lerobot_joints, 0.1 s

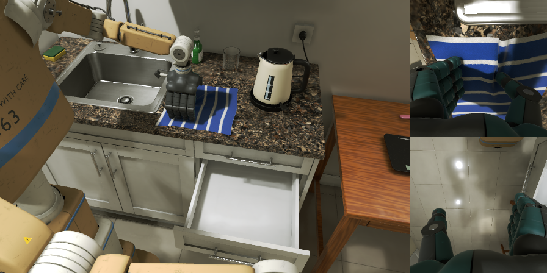R joints 51 13 50 14 -100 -84, 662 -241 1032, 0 0 -100, 0 100 0, 156, tips 0 -96 181, 43 93 184, 14 93 184, -14 93 184, -43 93 184. L joints -13 57 96 57 -81 -89, 310 561 936, 0 0 -100, 0 100 0, 80, tips 0 55 180, 43 -51 183, 14 -51 183, -14 -51 183, -43 -51 183. Torso joints 719. Camera 595 -426 1784, -14 69 -71, 98 20 0
{"right_j1.pos": 51.4, "right_j2.pos": 12.5, "right_j3.pos": 49.7, "right_j4.pos": 14.3, "right_j5.pos": -99.7, "right_j6.pos": -83.8, "right_grip.pos": 100, "right_thumb_x.pos": 0.0, "right_thumb_y.pos": -95.8, "right_thumb_z.pos": 180.6, "right_index_x.pos": 42.7, "right_index_y.pos": 92.9, "right_index_z.pos": 183.7, "right_middle_x.pos": 14.2, "right_middle_y.pos": 92.9, "right_middle_z.pos": 183.7, "right_ring_x.pos": -14.2, "right_ring_y.pos": 92.9, "right_ring_z.pos": 183.7, "right_little_x.pos": -42.7, "right_little_y.pos": 92.9, "right_little_z.pos": 183.7, "left_j1.pos": -13.0, "left_j2.pos": 57.4, "left_j3.pos": 96.0, "left_j4.pos": 56.7, "left_j5.pos": -80.5, "left_j6.pos": -89.0, "left_grip.pos": 51, "left_thumb_x.pos": 0.0, "left_thumb_y.pos": 55.4, "left_thumb_z.pos": 179.7, "left_index_x.pos": 42.7, "left_index_y.pos": -50.8, "left_index_z.pos": 183.0, "left_middle_x.pos": 14.2, "left_middle_y.pos": -50.8, "left_middle_z.pos": 183.0, "left_ring_x.pos": -14.2, "left_ring_y.pos": -50.8, "left_ring_z.pos": 183.0, "left_little_x.pos": -42.7, "left_little_y.pos": -50.8, "left_little_z.pos": 183.0, "t1.pos": 719.5}

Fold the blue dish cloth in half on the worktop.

{"right_j1.pos": 51.4, "right_j2.pos": 12.5, "right_j3.pos": 49.8, "right_j4.pos": 14.3, "right_j5.pos": -99.8, "right_j6.pos": -83.7, "right_grip.pos": 100, "right_thumb_x.pos": 0.0, "right_thumb_y.pos": -95.8, "right_thumb_z.pos": 180.6, "right_index_x.pos": 42.7, "right_index_y.pos": 92.8, "right_index_z.pos": 183.7, "right_middle_x.pos": 14.2, "right_middle_y.pos": 92.8, "right_middle_z.pos": 183.7, "right_ring_x.pos": -14.2, "right_ring_y.pos": 92.8, "right_ring_z.pos": 183.7, "right_little_x.pos": -42.7, "right_little_y.pos": 92.8, "right_little_z.pos": 183.7, "left_j1.pos": -13.3, "left_j2.pos": 54.1, "left_j3.pos": 98.8, "left_j4.pos": 53.4, "left_j5.pos": -82.1, "left_j6.pos": -86.8, "left_grip.pos": 49, "left_thumb_x.pos": 0.0, "left_thumb_y.pos": 52.5, "left_thumb_z.pos": 179.7, "left_index_x.pos": 42.7, "left_index_y.pos": -50.3, "left_index_z.pos": 183.1, "left_middle_x.pos": 14.2, "left_middle_y.pos": -50.3, "left_middle_z.pos": 183.1, "left_ring_x.pos": -14.2, "left_ring_y.pos": -50.3, "left_ring_z.pos": 183.1, "left_little_x.pos": -42.7, "left_little_y.pos": -50.3, "left_little_z.pos": 183.1, "t1.pos": 718.9}
